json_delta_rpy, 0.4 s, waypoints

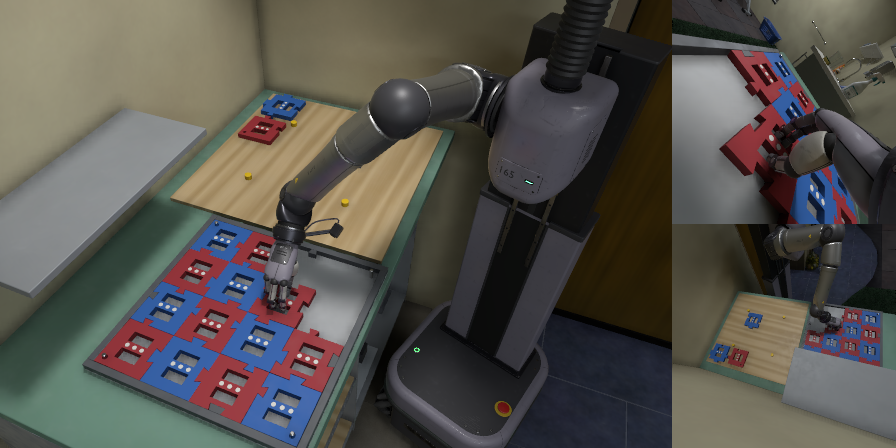R 499 -245 841, 13 3 -99, 92 38 13, 21, tips 11 24 104, 19 59 107, 3 57 107, -8 34 54. Base. Camera 926 250 1655, -55 -47 -69, -65 76 0

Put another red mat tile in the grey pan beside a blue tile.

{"arm": {"position": {"x": -5.5, "y": -6.9, "z": 18.7}, "grip": 0.34, "thumb": {"thumb_x": -0.5, "thumb_y": -6.3, "thumb_z": 0.4}, "index": {"index_x": 0.0, "index_y": -0.1, "index_z": 0.0}, "middle": {"middle_x": 0.0, "middle_y": 0.1, "middle_z": 0.0}, "ring": {"ring_x": 0.0, "ring_y": 0.0, "ring_z": -0.5}}, "base": {"forward": 0.2, "left": 0.0, "turn_left": 0.0}}
